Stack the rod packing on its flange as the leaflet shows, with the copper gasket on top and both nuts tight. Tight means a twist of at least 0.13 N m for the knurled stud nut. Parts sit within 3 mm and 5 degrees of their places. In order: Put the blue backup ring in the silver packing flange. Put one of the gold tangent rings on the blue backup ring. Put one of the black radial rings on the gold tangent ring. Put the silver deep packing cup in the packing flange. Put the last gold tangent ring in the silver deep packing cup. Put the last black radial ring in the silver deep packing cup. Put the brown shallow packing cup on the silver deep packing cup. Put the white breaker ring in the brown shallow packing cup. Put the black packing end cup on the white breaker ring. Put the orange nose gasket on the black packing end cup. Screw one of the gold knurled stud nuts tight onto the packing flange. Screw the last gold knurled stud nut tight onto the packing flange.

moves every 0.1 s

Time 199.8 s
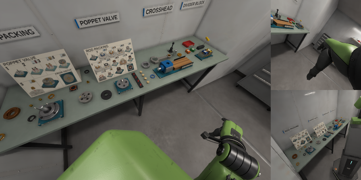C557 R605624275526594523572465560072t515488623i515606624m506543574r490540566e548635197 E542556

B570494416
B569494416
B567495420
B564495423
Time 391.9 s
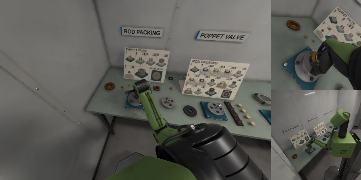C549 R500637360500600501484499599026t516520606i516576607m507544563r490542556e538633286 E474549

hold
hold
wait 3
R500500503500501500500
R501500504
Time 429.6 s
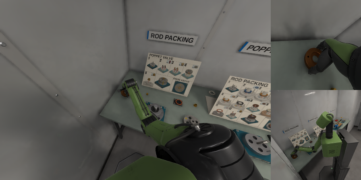C549 R478658381501600501465500594089t515502625i521606623m504607625r487603622e522627295 E474549

Rm500485501r500486502
Rr499486502
Rr496485502
Rm501487501r495485501
Rm501488501r496485501
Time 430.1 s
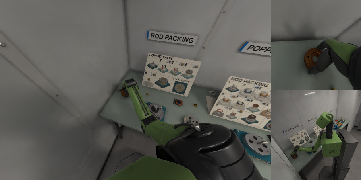C549 R478657381501600501465499594089t515501625i521604624m503605625r483598623e522626295 E474549

Rr497485501
Ri500486503r500486501
hold
Rt500534497r504491500
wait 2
R500499499
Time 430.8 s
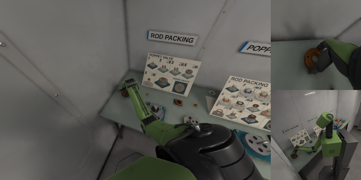C549 R478657381501600501465499594089t516501625i521605624m503605625r477593623e522626295 E474549

R500498499
R500495500
R499492500
R499489501
R500487501
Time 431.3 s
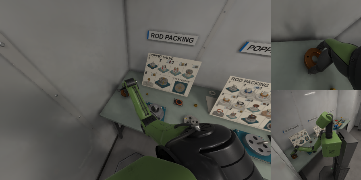C549 R478656380501600500465500594089t517501625i522605624m504605625r477593623e521626295 E474549

R501488500
R501489500
hold
hold
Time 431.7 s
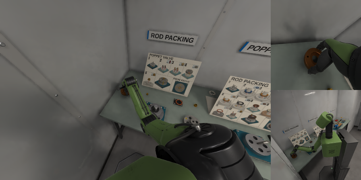C549 R478653381501600501465499594089t517501625i522605624m504605625r477593623e521626296 E474549

hold
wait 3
R501496498
hold
hold
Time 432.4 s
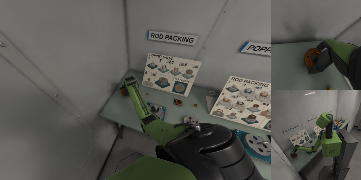C549 R478653380501600501465500594089t517501625i522605624m504605625r477593623e521626296 E474549

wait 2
R500493500e500496501
R500487500e500490501
R500480500e500483500
R500475499e500479500
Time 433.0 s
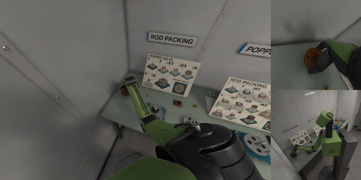C549 R478653381501600501465500594089t517501625i522605624m504605625r477593623e521626296 E474549

R500470499e500477501
R500470499e500477501
R500471499e500477501
R501474499e500478501
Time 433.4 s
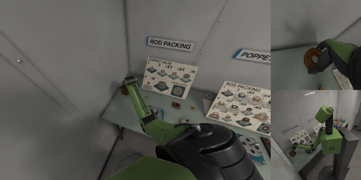C549 R478651380501600501465499594089t517501625i522605624m504605625r477593623e521625296 E474549

R500476499e500479500
R500477499e500479500
R500477499e500478500
R501475499e500478500
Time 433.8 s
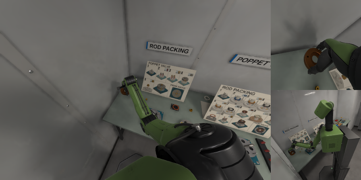C549 R478651380501600501465499594089t517501625i522605624m504605625r477593623e521625296 E474549

R501475499e500478500
R501475500e500478501
R500476500e500478500
R500475499e500478500
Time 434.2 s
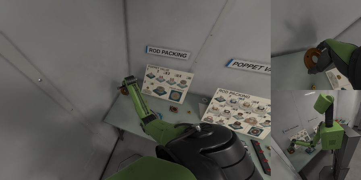C549 R478651381501600501465500594089t517501625i522605624m504605625r477593623e521625296 E474549

R500476499e500478500
R500480499e501479499
R500486499e501484499
hold
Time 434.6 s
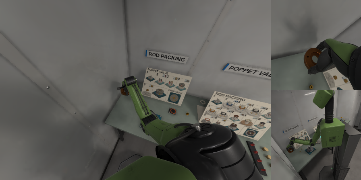C549 R478653381501600501465499594089t517501625i522605624m504605625r477593623e521626296 E474549

hold
hold
hold
R508499499501502500500
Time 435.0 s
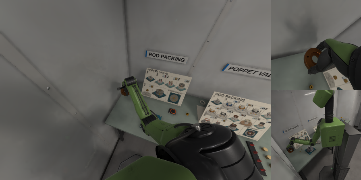C549 R478653380501600501465500594089t517501625i522605624m504605625r477593623e521626295 E474549

R518504499501505500500
R533510498501508499500
R543513497502511499500
R549515495502512499500
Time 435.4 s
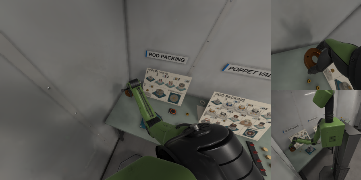C549 R490658380502600502475498597089t517501625i522605624m504605625r477593623e530629293 E474549

R550514493503512499500
R550510492503511498500
R550508490504511498500
R551506489504510498500
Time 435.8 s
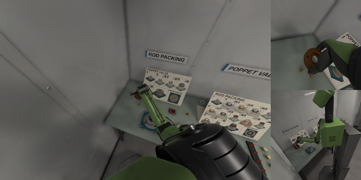C549 R510663378504600506491495599089t517501625i522605624m504605625r477593623e546632286 E474549

R552505487504510498500
R551501485505509498500
R550498483506508498500
R549495480506507499500
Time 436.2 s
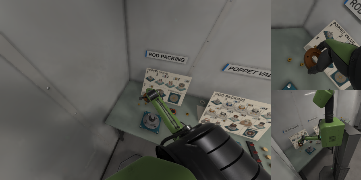C549 R531666372507599512504488599089t517501625i522605624m504605625r477593623e566630278 E474549

R547491477506506499500
R544487472506504500500
R538484468506501501500
R527483464504498503500
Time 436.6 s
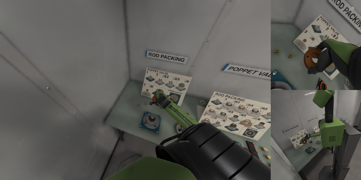C549 R548663364508598519510480598089t517501625i522605624m504605625r477593623e592617269 E474549

R514483461501496505500
R500485457498493506500
R490488455495492507500
R486493456493493508500
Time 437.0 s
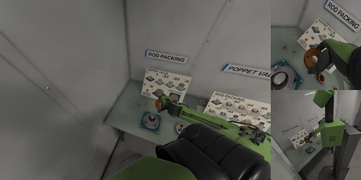C549 R551656346498598519502481598089t517501625i522605624m504605625r477593623e611593269 E474549

R487496461492494507500
R491498472494496505500
R494497483496498503500e504484506
R498498492498499501500e503489509
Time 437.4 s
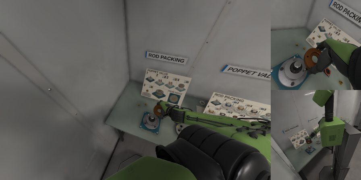C549 R546657334489599510498490599089t517501625i522605624m503605625r477593623e615584271 E474549

Re503491512
R500497500e501496505
Re500498503
Re500499503
